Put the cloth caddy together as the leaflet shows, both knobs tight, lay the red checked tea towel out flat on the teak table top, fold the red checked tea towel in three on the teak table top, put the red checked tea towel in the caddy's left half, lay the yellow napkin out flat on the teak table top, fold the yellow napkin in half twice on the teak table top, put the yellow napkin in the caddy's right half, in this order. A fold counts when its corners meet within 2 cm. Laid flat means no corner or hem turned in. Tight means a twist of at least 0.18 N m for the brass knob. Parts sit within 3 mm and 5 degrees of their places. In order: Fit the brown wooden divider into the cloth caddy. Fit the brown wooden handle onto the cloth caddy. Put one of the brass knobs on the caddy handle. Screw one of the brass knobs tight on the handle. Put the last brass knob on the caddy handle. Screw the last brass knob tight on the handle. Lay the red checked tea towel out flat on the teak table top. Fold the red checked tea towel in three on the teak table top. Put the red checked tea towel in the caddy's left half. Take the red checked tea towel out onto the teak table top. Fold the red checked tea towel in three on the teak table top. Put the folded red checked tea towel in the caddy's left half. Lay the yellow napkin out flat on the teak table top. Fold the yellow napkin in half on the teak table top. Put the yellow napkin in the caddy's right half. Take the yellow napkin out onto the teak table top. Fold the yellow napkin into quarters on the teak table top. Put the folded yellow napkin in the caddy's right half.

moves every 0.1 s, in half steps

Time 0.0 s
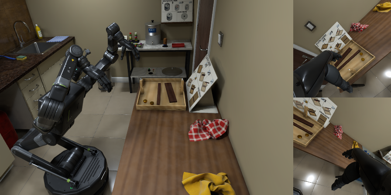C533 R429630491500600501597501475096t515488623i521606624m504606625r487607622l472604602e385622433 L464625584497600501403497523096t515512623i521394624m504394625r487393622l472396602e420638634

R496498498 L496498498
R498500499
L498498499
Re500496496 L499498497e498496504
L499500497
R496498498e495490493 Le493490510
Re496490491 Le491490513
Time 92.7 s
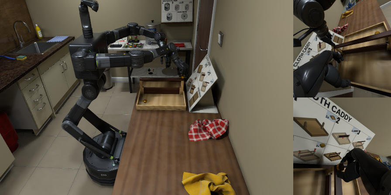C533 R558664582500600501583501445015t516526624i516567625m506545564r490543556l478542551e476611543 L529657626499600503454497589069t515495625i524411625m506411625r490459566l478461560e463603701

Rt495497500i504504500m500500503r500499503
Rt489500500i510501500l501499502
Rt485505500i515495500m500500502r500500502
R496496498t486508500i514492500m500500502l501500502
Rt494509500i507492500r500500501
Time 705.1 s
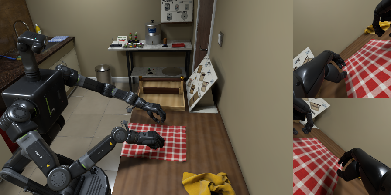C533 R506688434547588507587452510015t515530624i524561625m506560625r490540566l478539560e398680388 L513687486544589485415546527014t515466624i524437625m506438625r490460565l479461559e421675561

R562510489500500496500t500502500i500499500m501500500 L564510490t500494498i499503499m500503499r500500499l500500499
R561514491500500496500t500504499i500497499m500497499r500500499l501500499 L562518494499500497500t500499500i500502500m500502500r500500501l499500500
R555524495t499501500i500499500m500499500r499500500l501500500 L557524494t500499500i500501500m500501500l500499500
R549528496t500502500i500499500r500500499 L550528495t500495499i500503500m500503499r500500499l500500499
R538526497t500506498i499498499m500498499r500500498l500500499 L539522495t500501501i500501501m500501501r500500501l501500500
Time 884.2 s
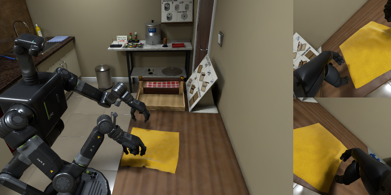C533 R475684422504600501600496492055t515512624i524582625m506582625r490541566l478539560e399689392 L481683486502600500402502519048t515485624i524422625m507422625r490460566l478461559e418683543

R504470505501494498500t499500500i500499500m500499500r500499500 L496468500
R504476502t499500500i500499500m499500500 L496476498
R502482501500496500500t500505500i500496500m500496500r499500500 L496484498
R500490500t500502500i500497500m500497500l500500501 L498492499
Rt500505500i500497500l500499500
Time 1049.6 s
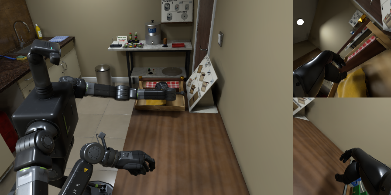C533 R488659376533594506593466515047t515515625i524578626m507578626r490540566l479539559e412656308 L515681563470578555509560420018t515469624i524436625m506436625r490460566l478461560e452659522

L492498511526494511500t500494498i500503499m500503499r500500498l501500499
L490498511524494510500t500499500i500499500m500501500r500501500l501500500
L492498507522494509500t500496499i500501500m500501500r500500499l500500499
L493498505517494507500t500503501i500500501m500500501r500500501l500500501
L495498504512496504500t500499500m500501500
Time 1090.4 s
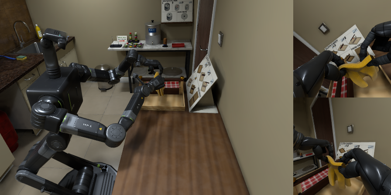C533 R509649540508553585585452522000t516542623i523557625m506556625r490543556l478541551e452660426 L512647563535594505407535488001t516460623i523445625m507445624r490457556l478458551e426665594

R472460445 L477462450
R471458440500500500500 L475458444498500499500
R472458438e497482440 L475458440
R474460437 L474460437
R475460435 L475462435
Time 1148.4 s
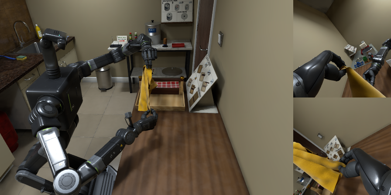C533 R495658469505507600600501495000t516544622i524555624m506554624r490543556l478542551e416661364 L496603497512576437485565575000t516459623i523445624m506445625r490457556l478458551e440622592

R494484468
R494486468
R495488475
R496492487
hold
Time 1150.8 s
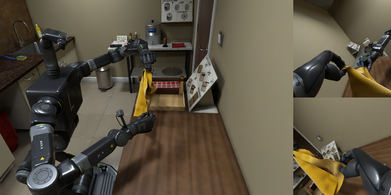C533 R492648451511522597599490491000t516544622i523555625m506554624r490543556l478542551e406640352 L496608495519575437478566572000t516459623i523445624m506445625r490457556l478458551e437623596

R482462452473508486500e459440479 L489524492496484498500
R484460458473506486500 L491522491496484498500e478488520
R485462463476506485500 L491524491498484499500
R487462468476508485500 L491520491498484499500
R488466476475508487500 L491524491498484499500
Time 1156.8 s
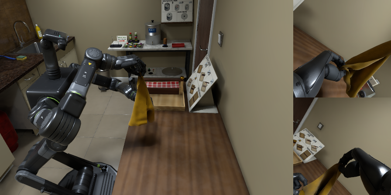C533 R487595456552584516581445523000t516544623i523555625m506554624r490543556l478542551e426596371 L489654470491503400400498509006t516462623i523442625m506442625r490458559l478459553e428675584

Li501492501r500502507l500501504
Li500496500
Lr500500502l500500502
Lr500500501l500500502
hold
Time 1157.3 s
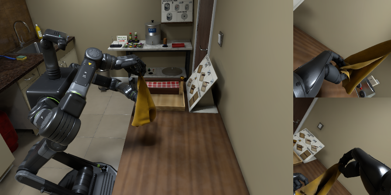C533 R487595456552584516581445523000t516544623i523555625m506554624r490543556l478542551e426596371 L489654470491503400400498509020t515471624i524436625m506436625r490460566l478460558e428675584

hold
hold
Ll501501501
hold
hold
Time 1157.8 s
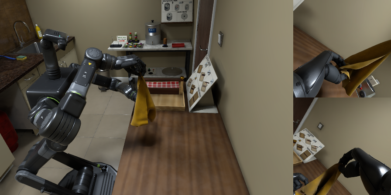C533 R487595456552584516581445523000t516544623i523555625m506554624r490543556l478542551e426596371 L489654470491503400400498509020t515471624i524436625m506436625r490460566l479461559e428675584

hold
hold
hold
hold
hold
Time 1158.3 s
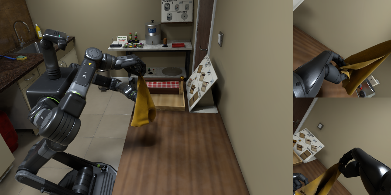C533 R487595456552584516581445523000t516544623i523555625m506554624r490543556l478542551e426596371 L489654470491503400400498509020t515471624i524436625m506436625r490460566l479461559e428675584

hold
hold
hold
hold
hold
hold
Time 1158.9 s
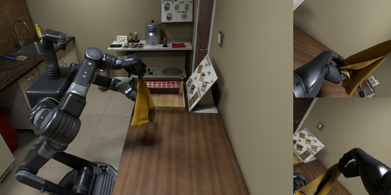C533 R487595456552584516581445523000t516544623i523555625m506554624r490543556l478542551e426596371 L489654470491503400400498509020t515471624i524436625m506436625r490460566l479461559e428675584

hold
L493498501t500504500i500496500m500496500
L488498501i500497500
L486498502t500508500i500492500m500492500
L486498502t500503500i500497500m500498500
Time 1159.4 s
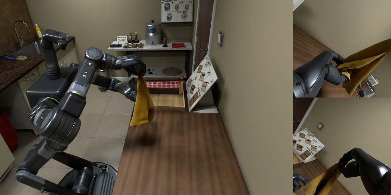C533 R487595456552584516581445523000t516544623i523555625m506554624r490543556l478542551e426596371 L487654470491503400400498509032t515476624i524430625m506430625r490460566l479461559e428676584

L486498502t500507500i500493500m500494500
L484500501t500502500i500498500m500498500
L484500501t500507500i500493500m500492500
L485498499t500511500i500489500m500489500
L491498500
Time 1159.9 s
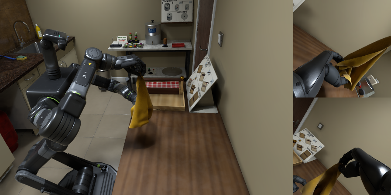C533 R487595456552584516581445523000t516544623i523555625m506554624r490543556l478542551e426596371 L484654470491503400400498509052t515486624i524419625m506419625r490460566l479461559e425678584

hold
hold
hold
hold
hold
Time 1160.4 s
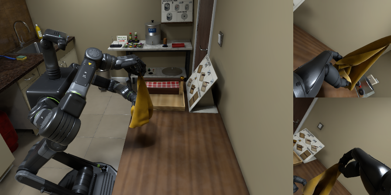C533 R487595456552584516581445523000t516544623i523555625m506554624r490543556l478542551e426596371 L484654470491503400400498509060t515491624i524416625m506416625r490460566l479461559e425678584

hold
hold
hold
hold
hold
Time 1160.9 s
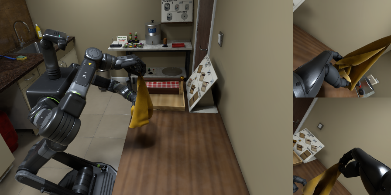C533 R487595456552584516581445523000t516544623i523555625m506554624r490543556l478542551e426596371 L484654470491503400400498509060t515491624i524416625m506416625r490460566l479461559e425678584

hold
hold
hold
hold
hold
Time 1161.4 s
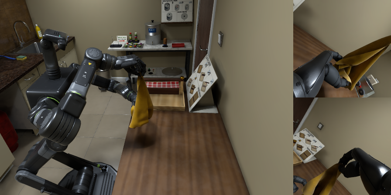C533 R487595456552584516581445523000t516544623i523555625m506554624r490543556l478542551e426596371 L484654470491503400400498509060t515491624i524416625m506416625r490460566l479461559e425678584

hold
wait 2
L498498512
L497498523
L498496530
L499496529
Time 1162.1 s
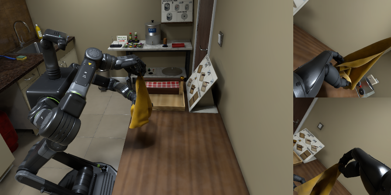C533 R487595456552584516581445523000t516544623i523555625m506554624r490543556l478542551e426596371 L484654474491503400400498508060t515491624i524416625m506416625r490460566l479461559e424676587

L500498527
L500498527
L500498530500498500500
L499496529e487478525
hold
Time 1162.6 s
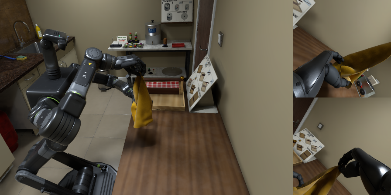C533 R487595456552584516581445523000t516544623i523555625m506554624r490543556l478542551e426596370 L484654481492503400400498508060t515491624i524416625m506416625r490460566l479461559e421672594

hold
L497500501
hold
hold
hold
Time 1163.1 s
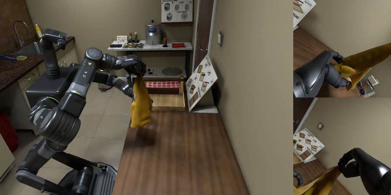C533 R487595456552584516581445523000t516544623i523555625m506554624r490543556l478542551e426596370 L484654482492503400400498508060t515491624i524416625m506416625r490460566l479461559e421671595

hold
hold
L500498500
hold
hold
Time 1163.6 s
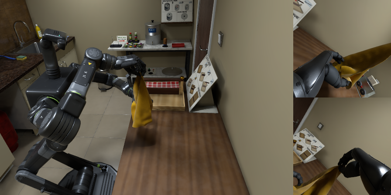C533 R487595456552584516581445523000t516544623i523555625m506554624r490543556l478542551e425596370 L484654482492503400400498508060t515491624i524416625m506416625r490460566l479461559e421671595

hold
hold
hold
hold
hold
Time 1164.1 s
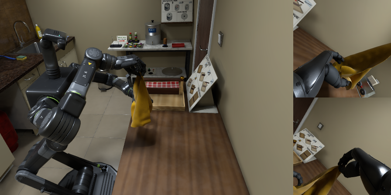C533 R487595457552584516581445523000t516544622i523555625m506554624r490543556l478542551e426596370 L484654482492503400400498508060t515491624i524416625m506416625r490460566l479461559e421671595

hold
hold
hold
hold
hold
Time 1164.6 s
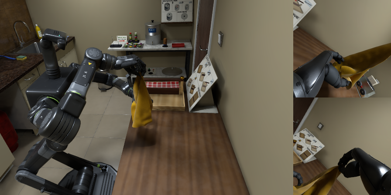C533 R487595457552584516581445523000t516544622i523555625m506554624r490543556l478542551e426596370 L484654482492503400400498508060t515491624i524416625m506416625r490460566l479461559e421671595

hold
hold
hold
hold
hold
hold
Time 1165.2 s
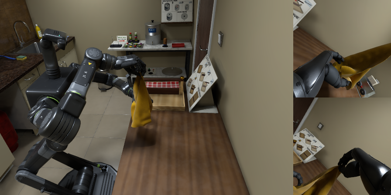C533 R487595457552584516581445523000t516544622i523555625m506554624r490543556l478542551e426596370 L484654482492503400400498508060t515491624i524416625m506416625r490460566l479461559e421671595

hold
hold
hold
hold
hold
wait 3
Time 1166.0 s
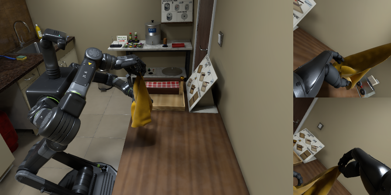C533 R487595457552584516581445523000t516544622i523555625m506554624r490543556l478542551e426596370 L484654482492503400400498508060t515491624i524416625m506416625r490460566l479461559e421671595

L500500509513500500500
L501504521528500499500
L503506529535500498500
L502508530535500498500
L503506529535500498500
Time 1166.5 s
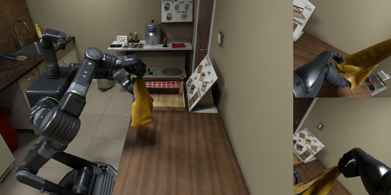C533 R487595457552584516581445523000t516544622i523555625m506554624r490543556l478542551e426596370 L485656487493523403400498507060t515491624i524416625m506416625r490460566l479461559e423659601

L502506526538500497500
L503506524538500497500
L502508526537500499500e508446511
L500506525535500498500
L501504523533500497500
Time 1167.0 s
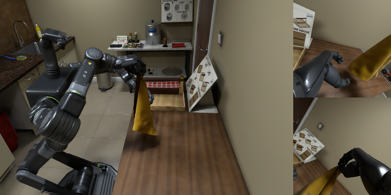C533 R487595457552584516581445523000t516544622i523555625m506554624r490543556l478542551e425595370 L486659494494552415400497506060t515491624i524416625m506416625r490460566l479461559e425645604

L500504513523500499500
hold
hold
hold
hold
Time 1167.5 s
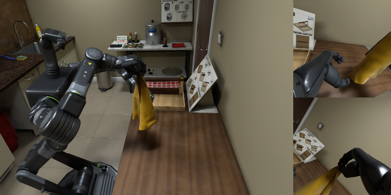C533 R487595457552584516581446523000t516544622i523555625m506554624r490543556l478542551e425595370 L487660496494560420400497506060t515491624i524416625m506416625r490460566l479461559e426643604

hold
hold
hold
hold
hold
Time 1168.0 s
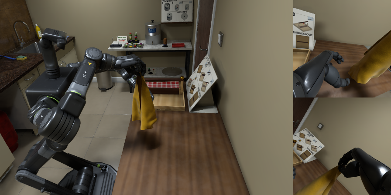C533 R487595457552584516581445523000t516544622i523555625m506554624r490543556l478542551e425595370 L487660496494560420400497506060t515491624i524416625m506416625r490460566l479461559e426643604

L497498501
hold
hold
hold
hold
